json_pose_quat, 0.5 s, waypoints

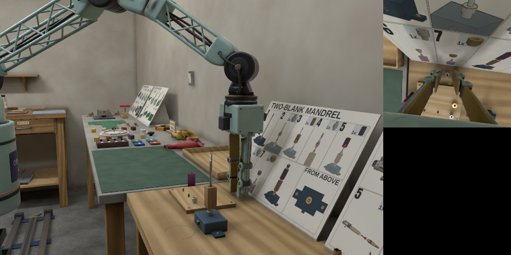R 819 -623 31, 0 0 -100, 1 -100 0, 37. Camera 394 -1458 346, 32 94 -15, 95 -32 0
{"arm": {"position": [0.819, -0.623, 0.031], "rotation": [0.000, 1.000, 0.006, -0.002], "gripper": 0.037}}

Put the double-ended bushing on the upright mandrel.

{"arm": {"position": [0.818, -0.623, 0.031], "rotation": [0.002, 1.000, 0.006, 0.002], "gripper": 0.024}}
